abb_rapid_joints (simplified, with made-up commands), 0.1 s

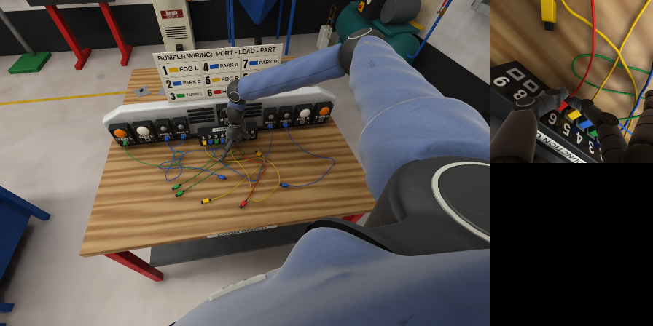R joints 80 47 -111 89 -55 -19 22, 814 -398 901, 21 -8 -97, -30 94 -15, 61, tips 0 -18 179, 15 126 155, -15 6 177. Torso joints 944. Base. Head -30 53. Camera 120 -45 1751, 52 -30 -80, -51 -86 0
MoveAbsJ [79.5,47.3,-110.9,89.2,-55.3,-18.5,21.8], v10, fine, tool0;
g_MoveTo 61.5;
Set_thumb [0.0,-17.6,178.6];
Set_index [15.2,126.4,155.1];
Set_middle [-15.2,6.5,176.9];
Set_torso [943.6];
Set_base [0.0,0.0,0.0];
Set_head [-30.5,52.6];

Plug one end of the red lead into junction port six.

MoveAbsJ [80.4,48.6,-110.5,92.0,-56.5,-19.3,22.7], v150, fine, tool0;
g_MoveTo 67.0;
Set_thumb [0.0,-20.9,180.7];
Set_middle [-15.2,7.2,176.0];
Set_base [0.1,0.0,0.0];
